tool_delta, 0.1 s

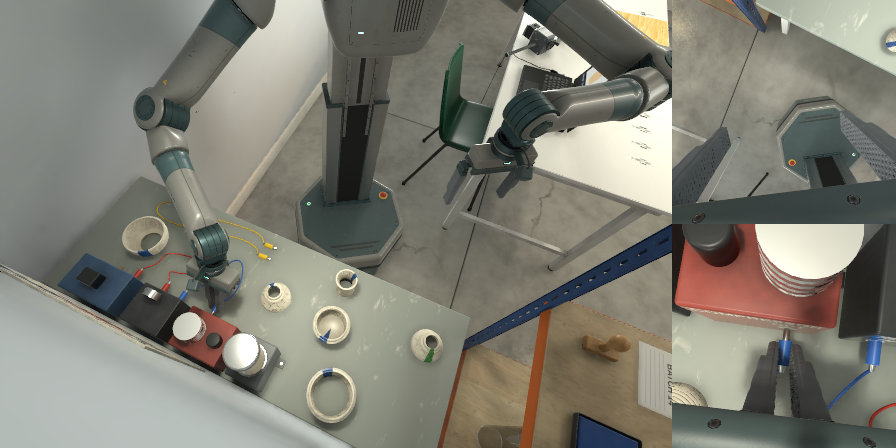R -303 980 283, -14 94 -30, -91 0 41, 13. L 366 698 482, 0 100 0, -99 0 -15, 128. Base. Camera 1034, 3 87 49, 100 -4 0

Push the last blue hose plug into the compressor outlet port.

R508500502500500500487 L500500500500500500500 B500500500
